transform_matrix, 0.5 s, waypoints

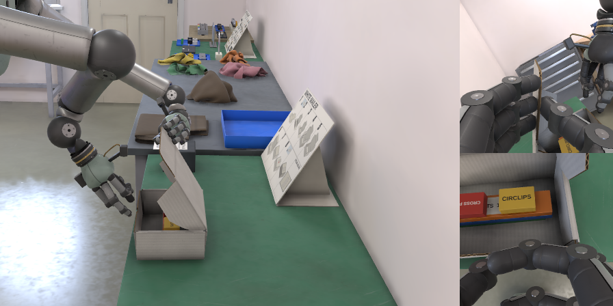R 428 -73 127, 61 0 -79, 1 -100 1, 59, tips 0 -39 145, 23 -23 108, 0 38 147, -23 -23 108. L 523 114 245, -10 -98 14, -84 0 -55, 0, tips 0 10 144, 23 -5 146, 0 -5 146, -23 -4 146. Base. Camera 568 -1405 758, 8 93 -35, 100 -7 4
right matrix: 0.790 0.007 0.613 0.428 0.010 -1.000 -0.001 -0.073 0.613 0.007 -0.790 0.127; gripper: 0.059; thumb: 0.000 -0.039 0.145; index: 0.023 -0.023 0.108; middle: 0.000 0.038 0.147; ring: -0.023 -0.023 0.108
left matrix: -0.538 -0.837 -0.098 0.523 0.174 0.003 -0.985 0.114 0.825 -0.547 0.144 0.245; gripper: 0.000; thumb: 0.000 0.010 0.144; index: 0.023 -0.005 0.146; middle: 0.000 -0.005 0.146; ring: -0.023 -0.004 0.146
base: 0.000 0.000 0.000

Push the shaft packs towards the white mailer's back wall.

right matrix: 0.804 0.005 0.595 0.463 0.007 -1.000 0.000 0.008 0.595 0.004 -0.804 0.117; gripper: 0.060; index: 0.023 -0.022 0.099; ring: -0.023 -0.022 0.099
left matrix: -0.537 -0.838 -0.100 0.523 0.175 0.006 -0.984 0.113 0.825 -0.546 0.144 0.246; thumb: 0.000 -0.014 0.131; index: 0.023 0.007 0.140; middle: 0.000 0.003 0.142; ring: -0.023 0.011 0.139
